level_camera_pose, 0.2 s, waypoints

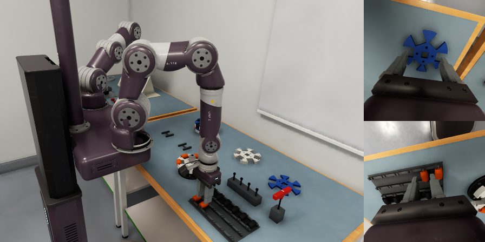R 105 617 733, -1 100 0, -57 0 82, 30. L -236 622 1285, 0 100 0, -57 0 82, 80. Base. Camera 669, 2 41 91, 100 -4 0
R526654433499600500443500582030 L441655571500600500443500582080 B500500500

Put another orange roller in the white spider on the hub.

R526657433
